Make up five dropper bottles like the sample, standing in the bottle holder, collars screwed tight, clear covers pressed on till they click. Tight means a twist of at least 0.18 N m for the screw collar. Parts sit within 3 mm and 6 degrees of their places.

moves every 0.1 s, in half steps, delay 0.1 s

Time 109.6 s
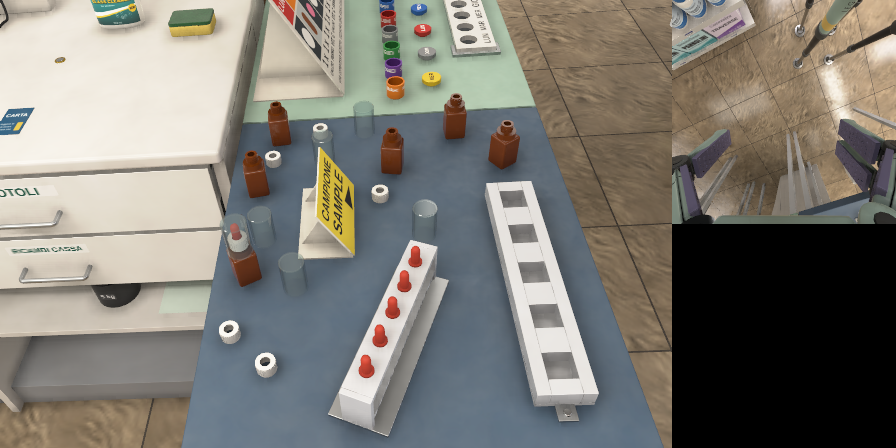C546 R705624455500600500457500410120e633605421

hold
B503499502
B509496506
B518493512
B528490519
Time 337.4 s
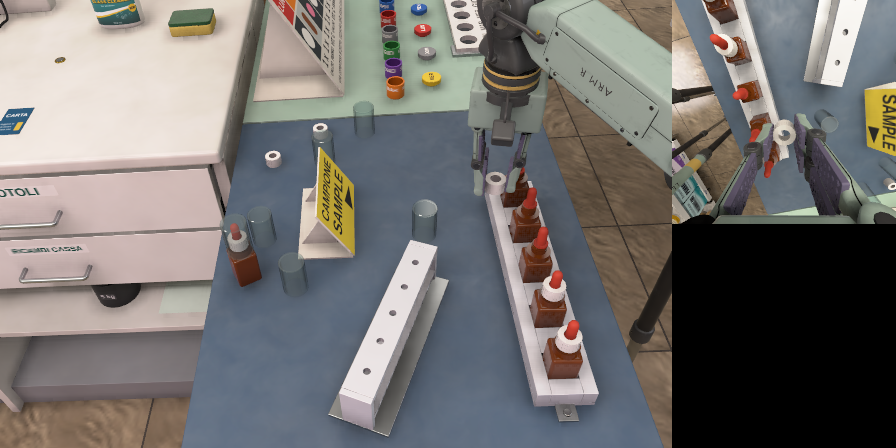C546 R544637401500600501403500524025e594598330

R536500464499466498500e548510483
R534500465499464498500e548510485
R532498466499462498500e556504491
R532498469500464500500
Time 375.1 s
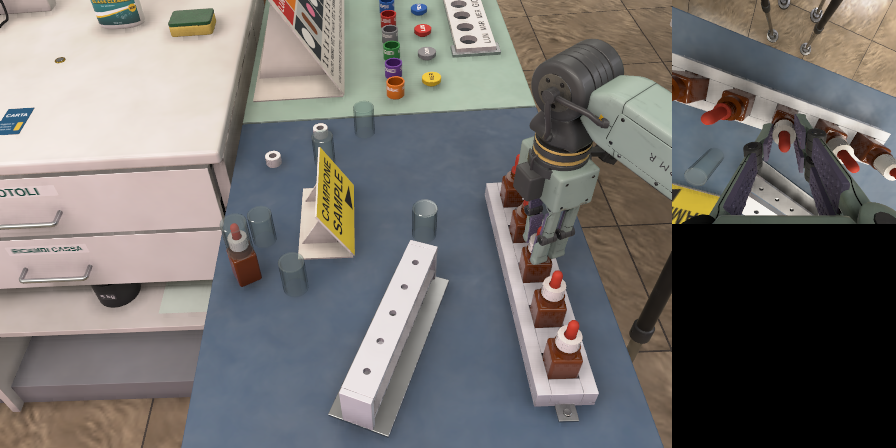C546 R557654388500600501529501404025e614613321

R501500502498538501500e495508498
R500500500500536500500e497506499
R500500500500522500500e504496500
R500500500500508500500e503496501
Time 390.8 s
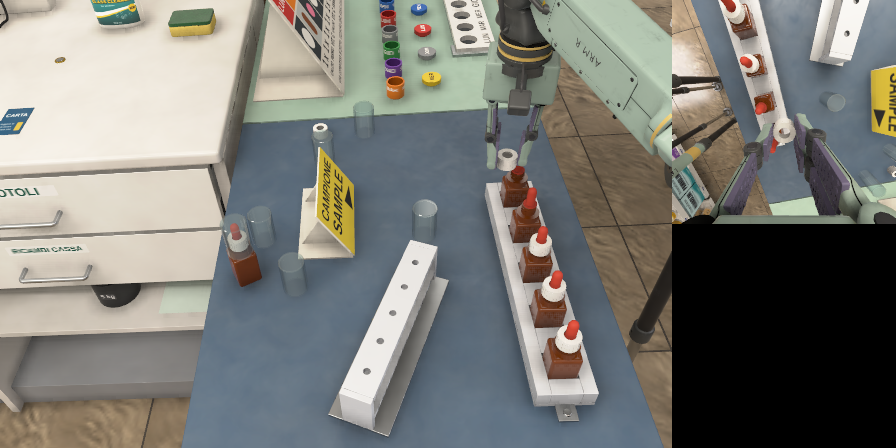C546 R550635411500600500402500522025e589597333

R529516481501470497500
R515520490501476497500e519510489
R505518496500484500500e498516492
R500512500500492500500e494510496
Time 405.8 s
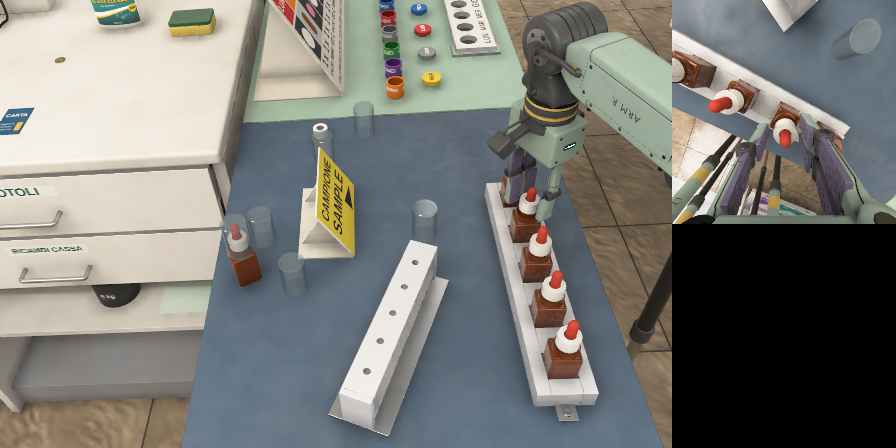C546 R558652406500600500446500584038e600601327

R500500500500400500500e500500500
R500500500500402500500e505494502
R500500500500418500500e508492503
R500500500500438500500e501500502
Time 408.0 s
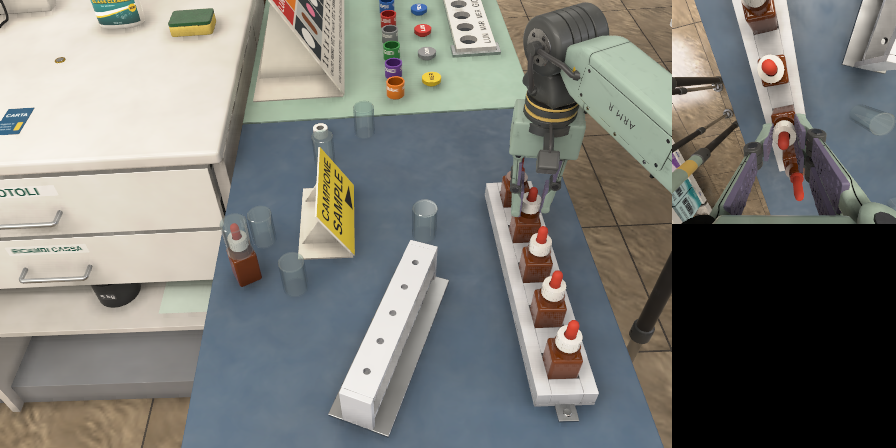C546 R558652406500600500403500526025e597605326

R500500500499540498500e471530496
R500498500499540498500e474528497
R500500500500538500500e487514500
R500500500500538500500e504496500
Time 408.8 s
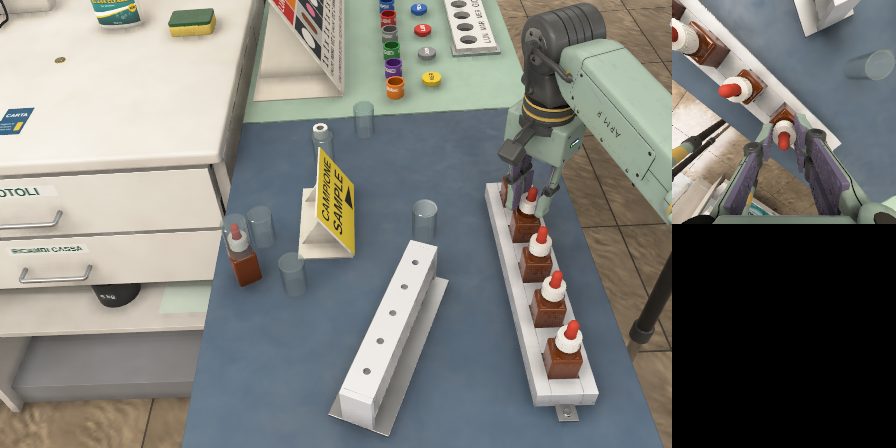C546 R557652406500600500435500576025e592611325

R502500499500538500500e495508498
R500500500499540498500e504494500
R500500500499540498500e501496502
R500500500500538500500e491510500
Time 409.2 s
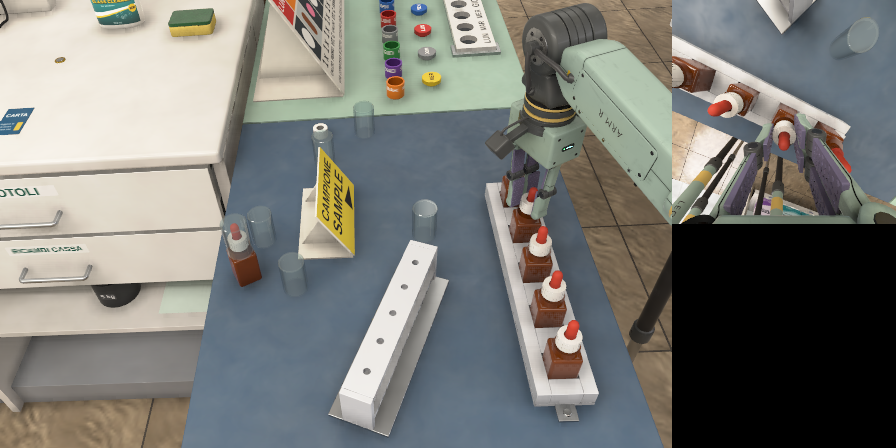C546 R557653406500600500460500592025e593611325

R500500500500538500500e500498500
R500502500500538500500e504492500
R500502500500538500500
R500502500499538498500e496504500
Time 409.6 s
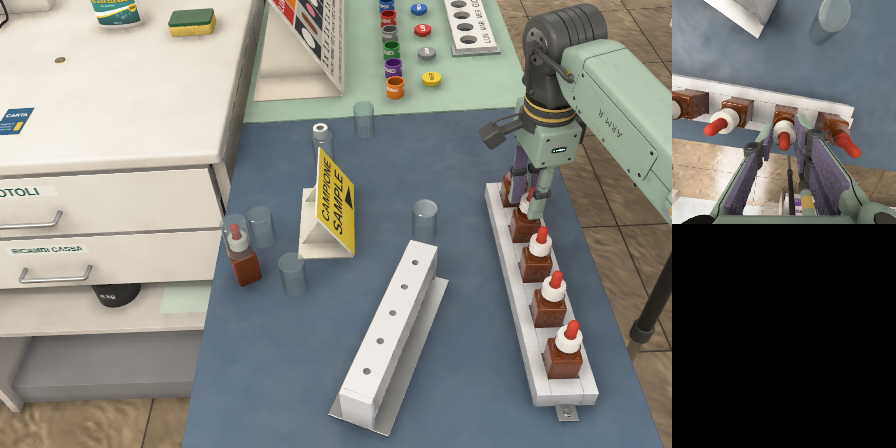C546 R557653406500600500488500599025e592611325

R501502502499540498500e504492503
R501502502500540500500e498502501
R501500502500538500500e495508498
R501500502500538500500e503494501
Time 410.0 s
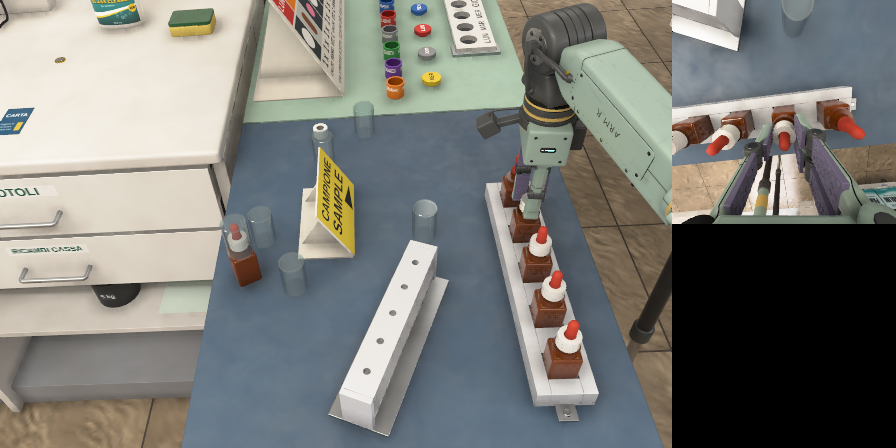C546 R557653406500600499518501598025e592612325

R501500502500540500500e502498499
R503500501502538499500e494512496
R501500502502538499500e502500499
R501500502502538499500e504494500
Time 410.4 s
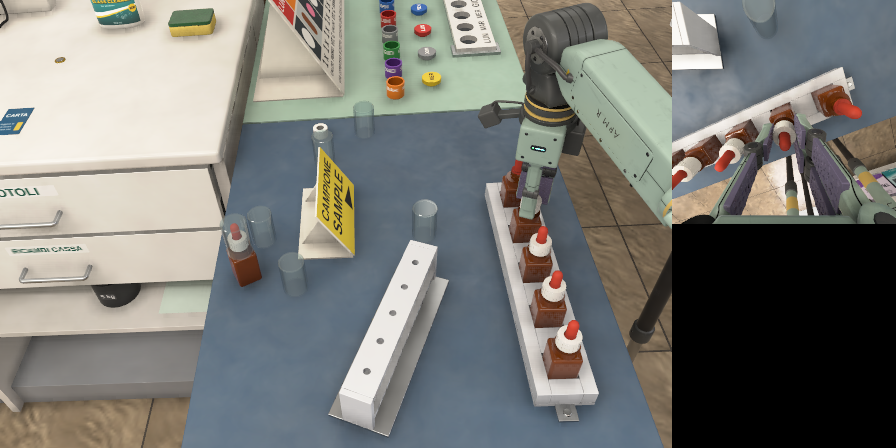C546 R558653407500600499546501589025e591612325

R500500500500540500500e493510499
R500500500499538498500e496506500
R500500500501538497500e505494502
R501500502502538499500e499504498
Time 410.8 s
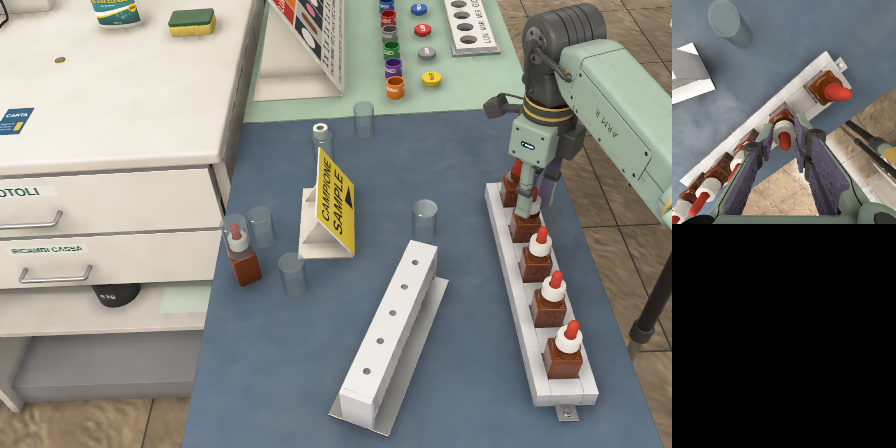C546 R557653407500600499570501572025e591612325

R501500502500540500500e493508499
R501500502500538500500e503496501
R501500502500538500500e502500499
R502500499502540499500e495510498
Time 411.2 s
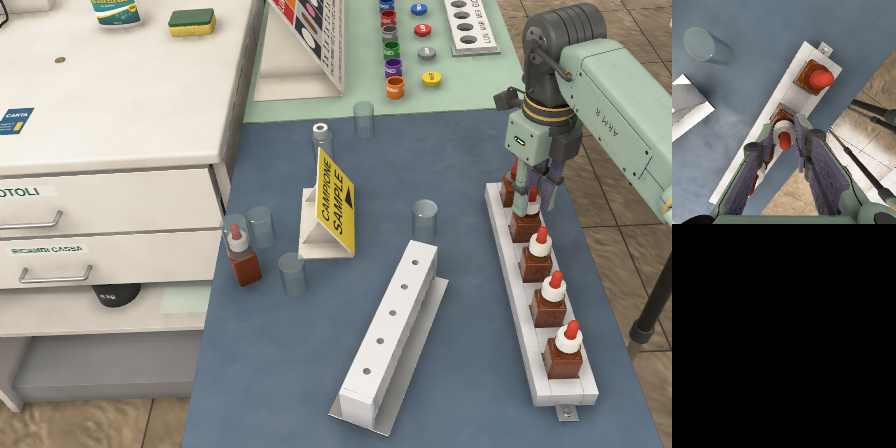C546 R558653407499600499588501548025e591611326

R500502500501538497500e502500499
R501502502499536498500e504494500
R503500501500522500500e502500499
Re499502498
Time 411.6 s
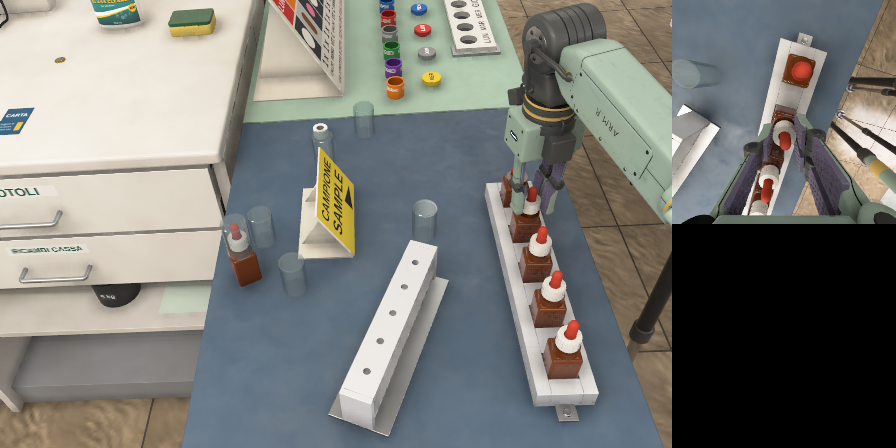C546 R558653407499600499597501523025e591611326

hold
hold
R502500499501516497500e500502500
R502500499501534497500e507492501
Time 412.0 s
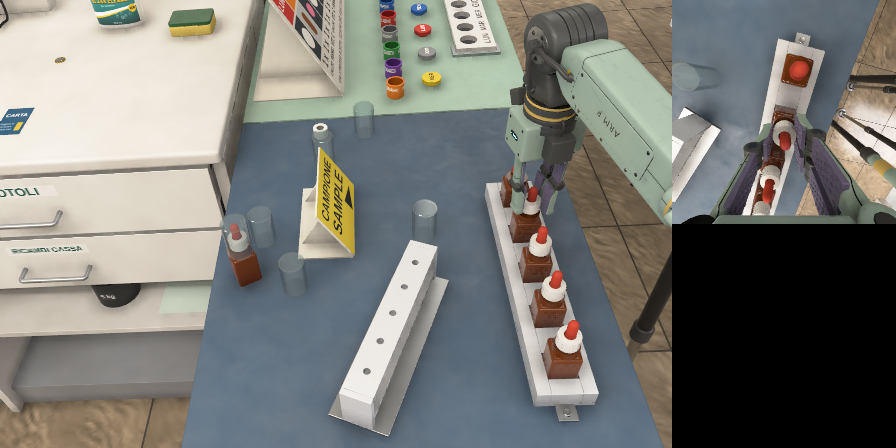C546 R558653407499600499598501522025e591612325

R502500499499540498500e503498501
R503500501500538500500e491510500
R503500501499538498500e502500499
R502500499499540498500e504494500
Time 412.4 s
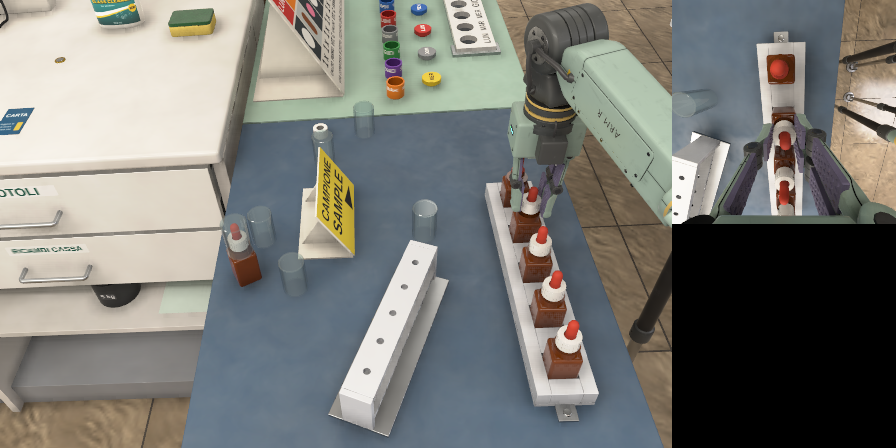C546 R558653407499600500600501495025e591612325

R502500499499540498500e493508499
R502500499501538497500e497504499
R502500499501538497500e506494499
R502500499500540500500e497502499
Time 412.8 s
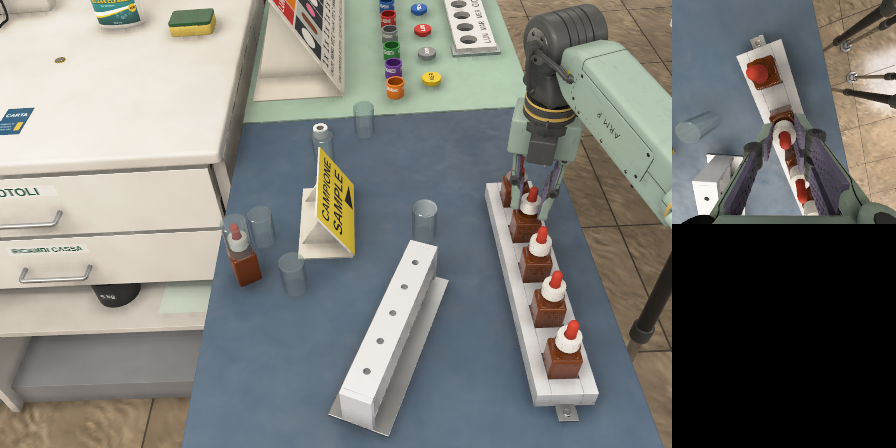C546 R558653407499600500594501466025e591612325

R502500499500540500500e493508499
R502502499499538498500e504494503
R502500499499538498500e501498502
R502500499499538498500e491510500
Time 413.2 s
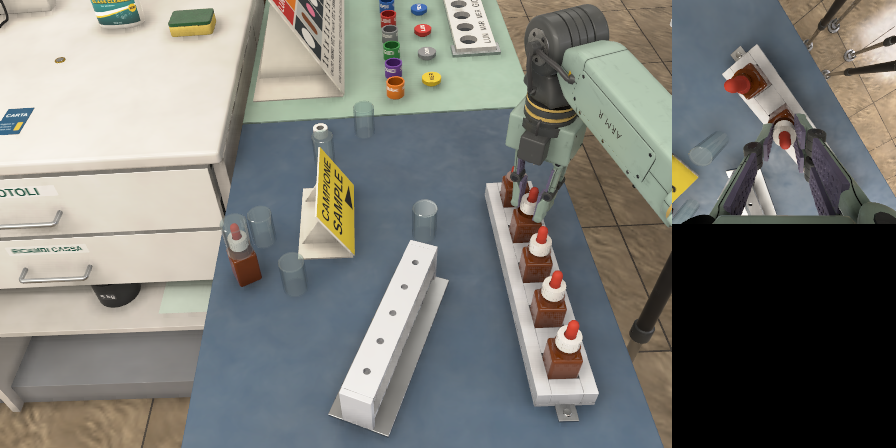C546 R558653407499600500578501437025e592612325

R502502499499538498500e500498500
R502500499500538500500e504494500
R502500499500538500500e503498501
R502500499499540498500e507490501
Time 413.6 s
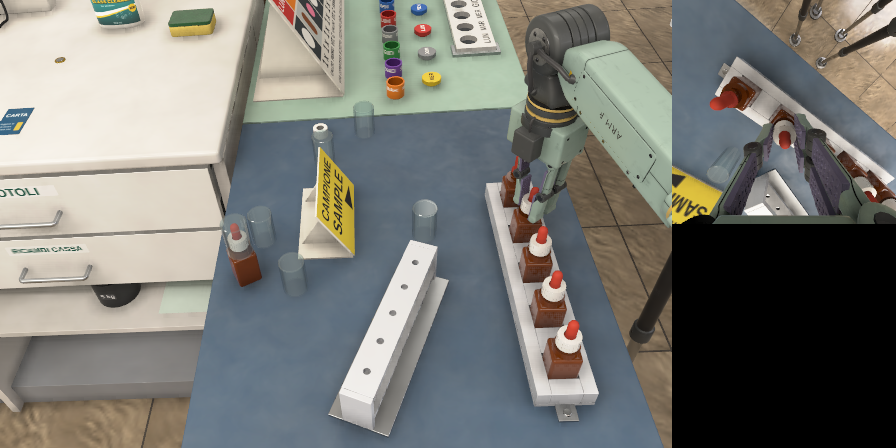C546 R558653407499600500556501417025e592612325

R500500500499540498500e501496502
R500500500500538500500e491510500
R500500500500538500500e502498499
R500500500500538500500e504492500
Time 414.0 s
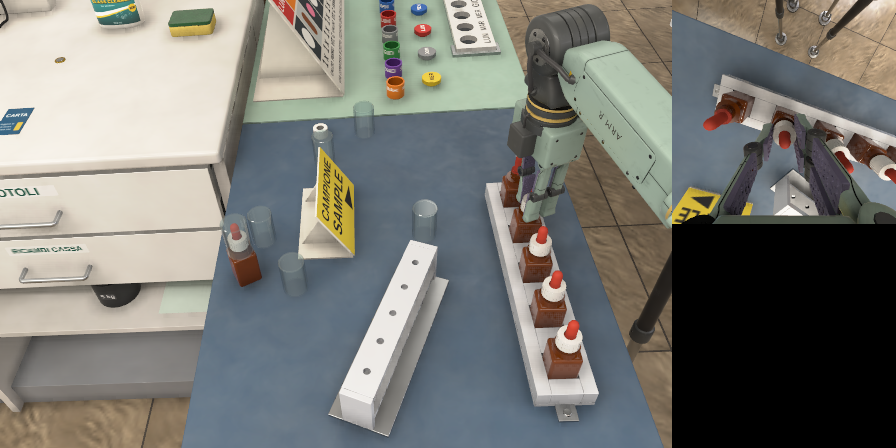C546 R558653406499600500529501404025e592613325

R500502500500538500500e493508499
R498502501500538500500e496504500
R498502501499538498500e505494502
R500500500500538500500e498504501
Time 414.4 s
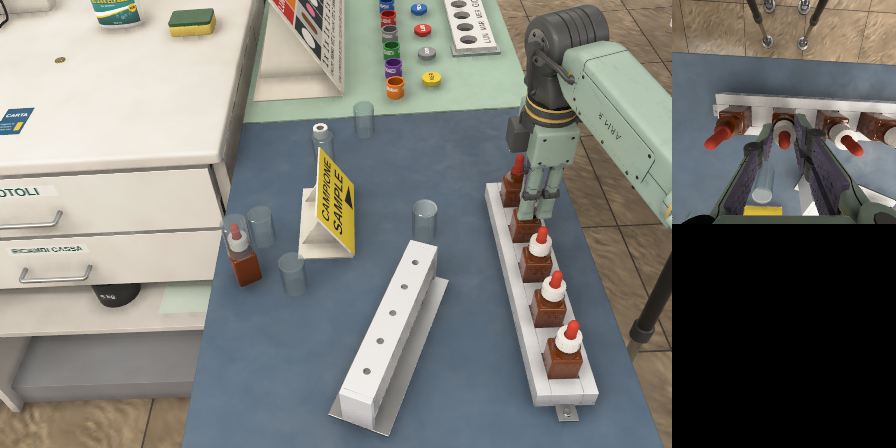C546 R558653407499600500500500400025e591612325

R501500497500538500500e496510497
R501500497500538500500e506496499
R500500500500538500500e504500498
R500500500500538500500e493510499
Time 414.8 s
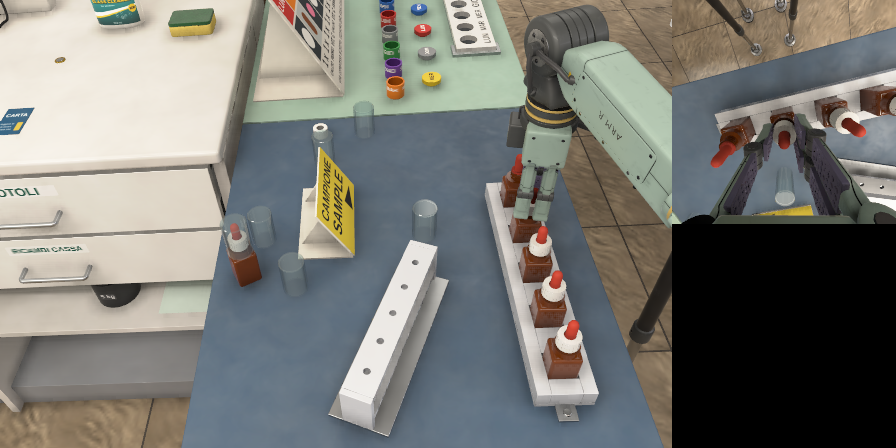C546 R558653406500600500471500404025e592612325

R500500500500540500500e500498500
R500500500500538500500e504492500
R500500500500538500500e494508501
R500500500500540500500e482522500
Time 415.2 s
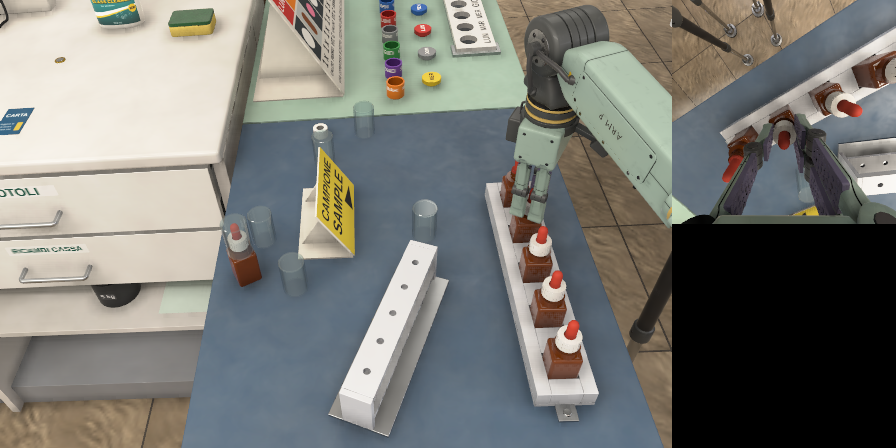C546 R558653406499600500447500415025e592612325

R500500500500540500500e479528499
R500500500500538500500e479528499
R500500500501538497500e479528502
R500500500501536497500
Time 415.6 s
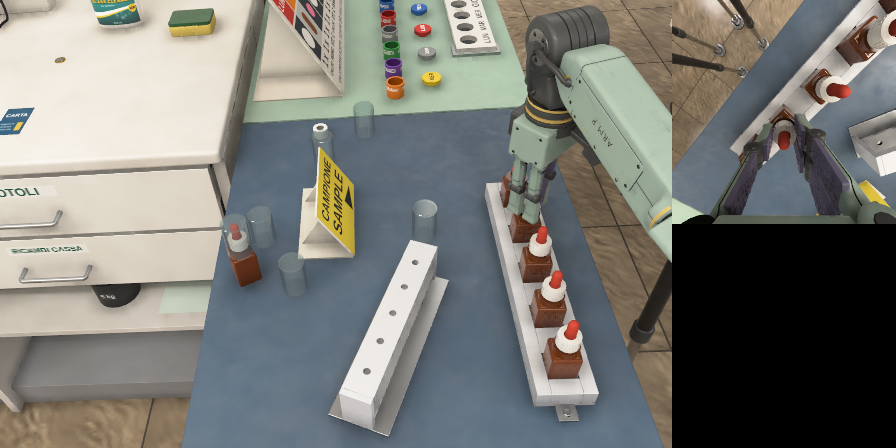C546 R558653406499600500422500437025e588617325

R503500501500522500500
R503500501500508500500
hold
hold
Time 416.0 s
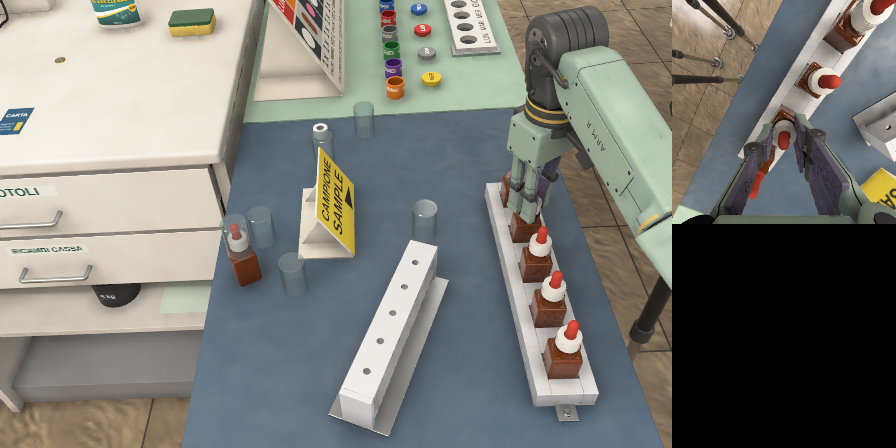C546 R558653406500600500414500448025e585621325

R500500500500500500513
hold
hold
hold
hold
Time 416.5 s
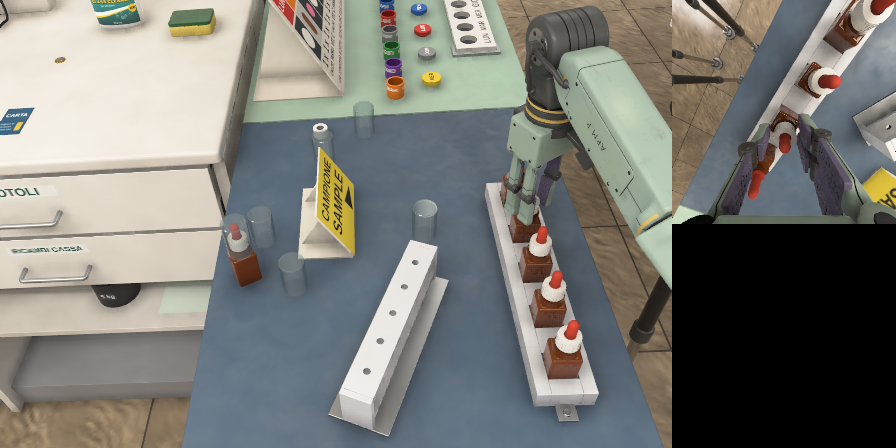C546 R558653406500600500414500448038e585621325

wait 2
R498500501
R498500501500486500500
R500500500500464500500
R500500500500438500500e535456498
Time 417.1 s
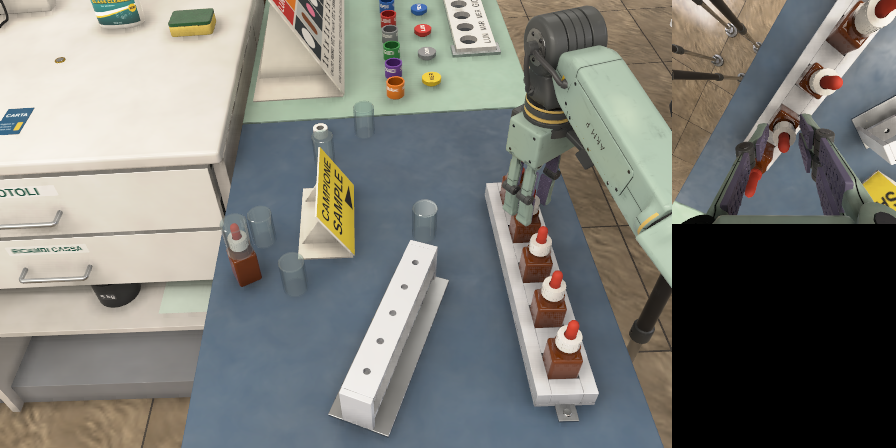C546 R558653406500600500419500442038e585620325

R500500500500416500500e549440500
R500498500502402499500e555434504
R502498499502398499500e555432508
R500500500500396500500e538454508
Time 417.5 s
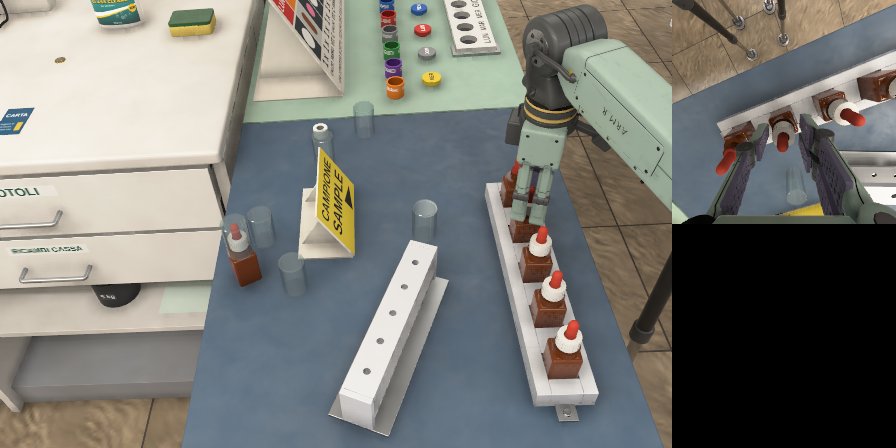C546 R558653406500600500470500405038e595609326

R500502500500396500500e518480505
R498500501501396502500e512490501
R499500498501396502500e504496500
R500500500500398500500e497504499
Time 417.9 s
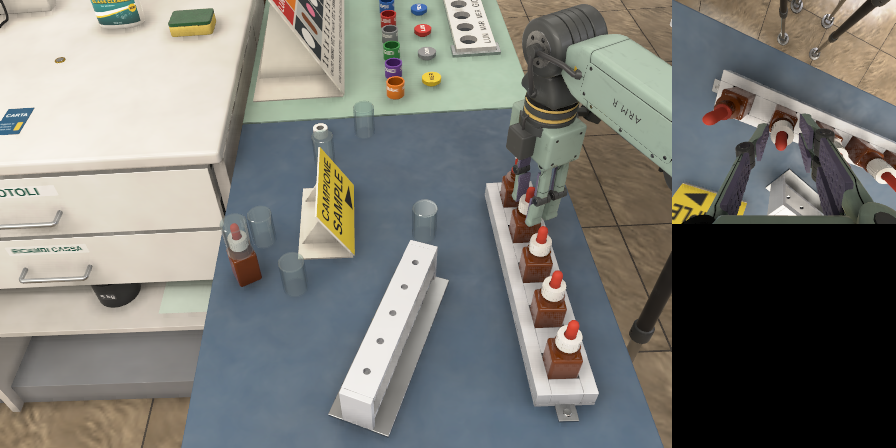C546 R558653406499600500547500412038e600601327

R500500500500398500500e496504500
R500500500500398500500e495506498
R500500500500398500500e499502498
R500500500500398500500e505492502
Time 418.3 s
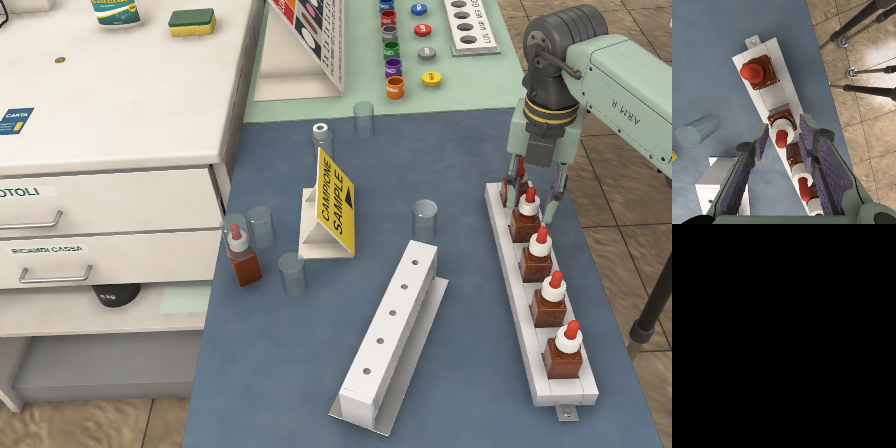C546 R558653406500600500595500469038e600602327

R500500500500398500500e504496500
R502500499500396500500e499502498
R500500500500398500500e499504498
R500500500500398500500e495506498
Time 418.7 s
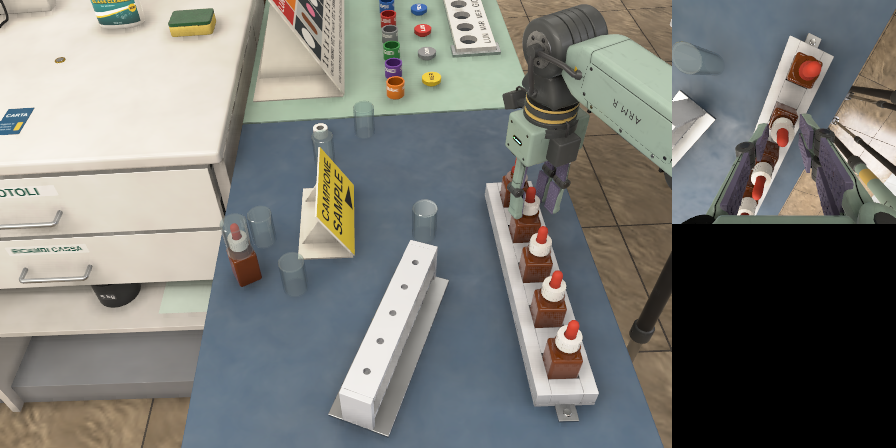C546 R558653406500600499589500545038e600601327

R500500500500398500500e500502500
R500500500500396500500e497502499
R498500501500396500500e500498500
R498500501500396500500e503496501
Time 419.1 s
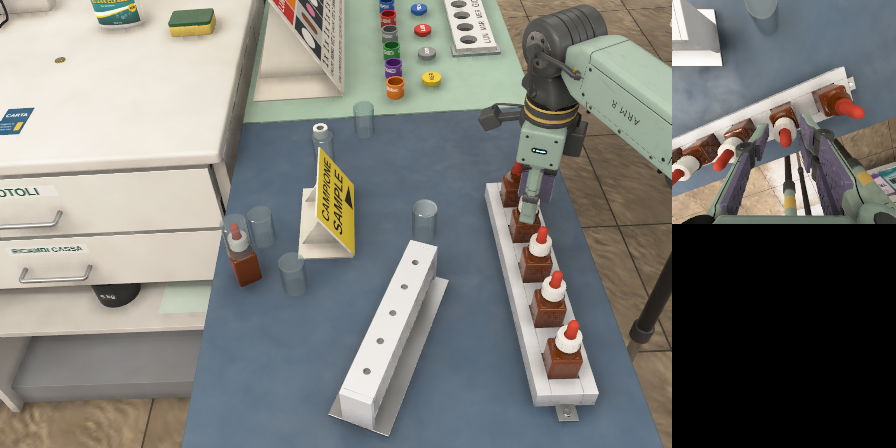C546 R558653406500600500532500595038e600602327

R500500500500396500500e503498501
R500500500500396500500e497504499
R500500500500396500500e500502500
R500500500500396500500e497504499
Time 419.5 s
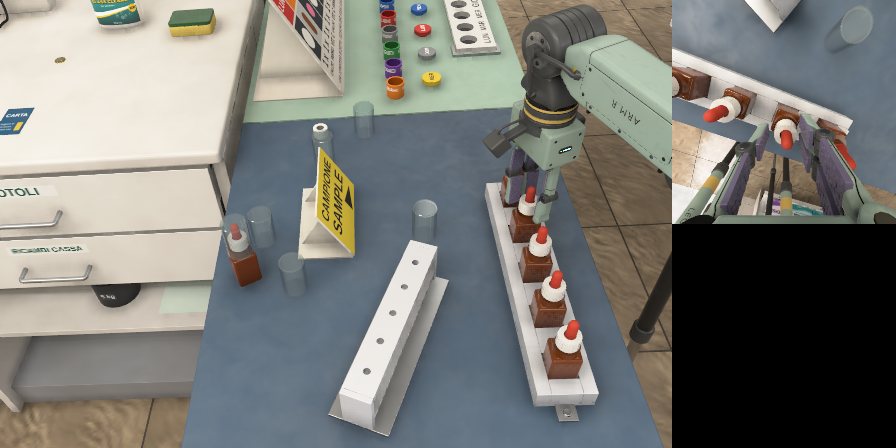C546 R558653406500600500455500589038e600602327

R500500500500398500500e500498500
R500500500500408500500e497502499
R500500500500424500500e506492504
R500498500500450500500e512484505
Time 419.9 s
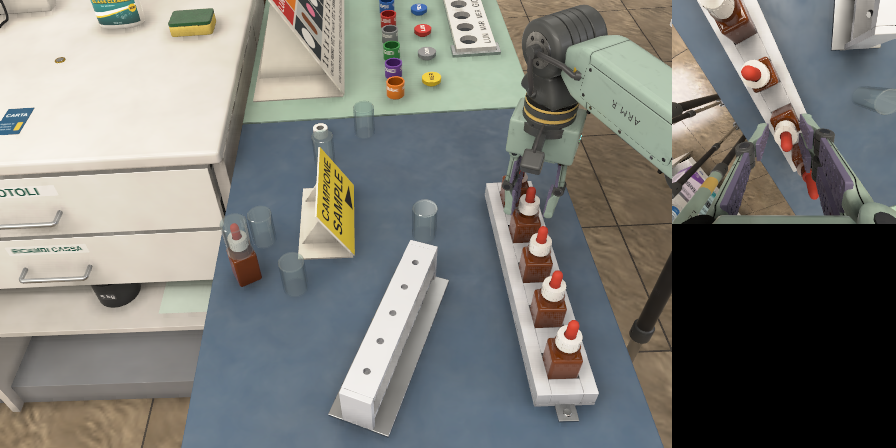C546 R558653406500600500408500538038e600602327

hold
R500500500500496500500
hold
R500500500500500500481
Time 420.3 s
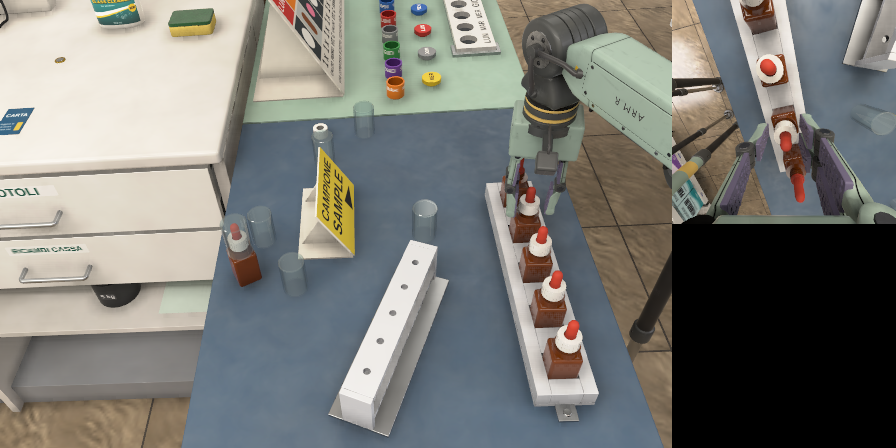C546 R558653406500600500403500524038e601600327

hold
hold
hold
hold
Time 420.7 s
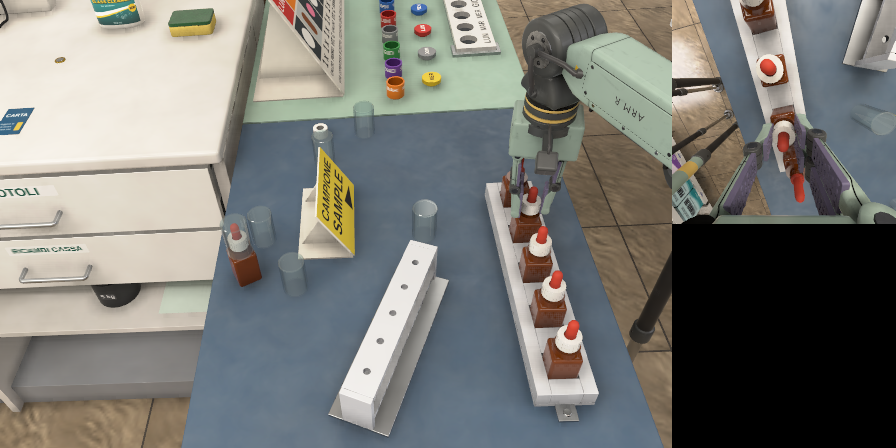C546 R558653406500600500403500524026e601600327

hold
R500500500500500500491
hold
hold
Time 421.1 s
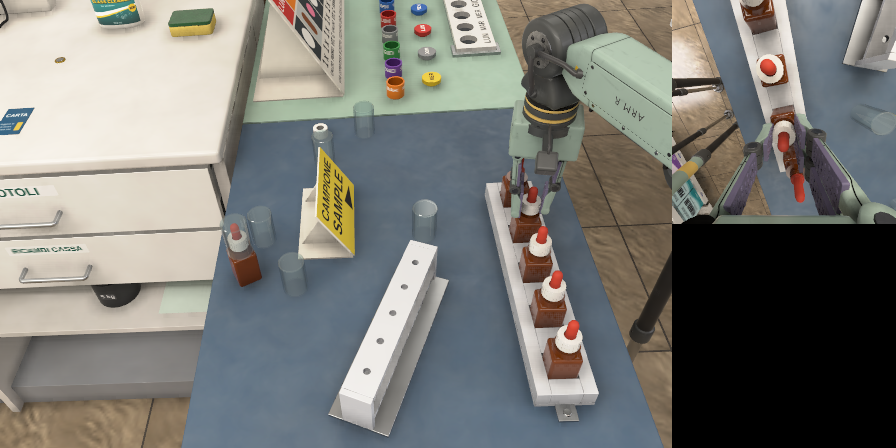C546 R558653406500600500403500524025e601600327

hold
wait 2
R500500500500516500500
R500502500500532500500
R498502501500538500500
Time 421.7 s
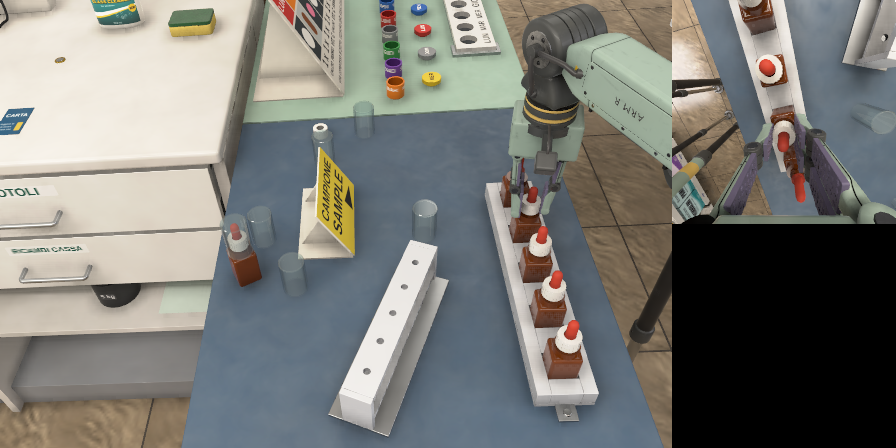C546 R558653406500600500404500528025e601601327

R498500501499538498500
R498500501500540500500
R500502500500538500500
R500502500500538500500
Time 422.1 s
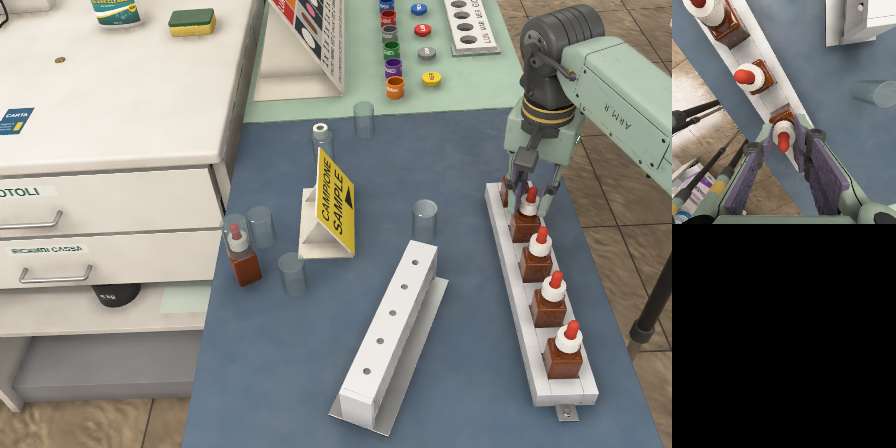C546 R557653406501600500414501552025e596606326

R500502500500538500500
R501502502500538500500e478534495
R501502502500538500500e490516498
R501502502502538499500e504496500
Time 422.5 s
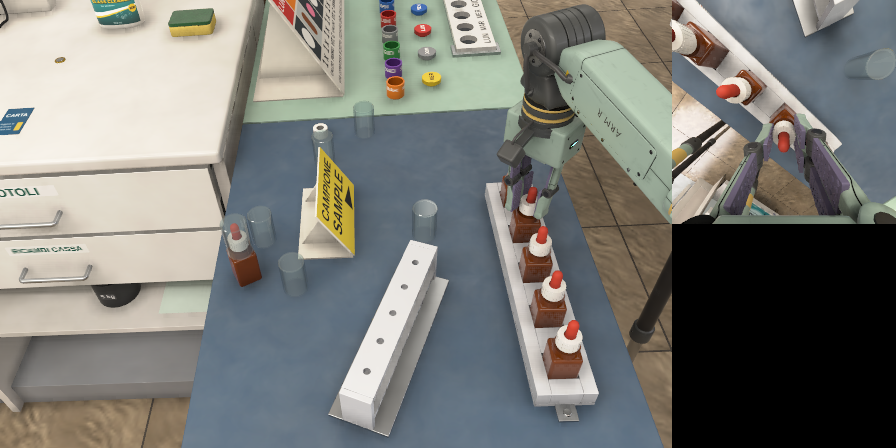C546 R557653406500600500433501574025e592611325

R501502502502538499500e501502497
R501500502502538499500e495508498
R501500502502538499500e504496500
R501502502500538500500e504500498
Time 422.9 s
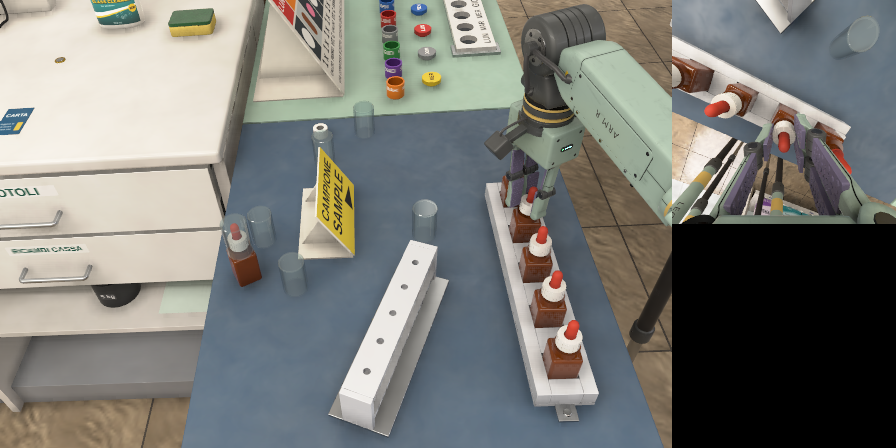C546 R557653407500600499460501592025e591611325

R503502501500538500500e495512498
R500502500502538499500e504502498
R500502500502538499500e505496497
R502502499502538499500e495510498
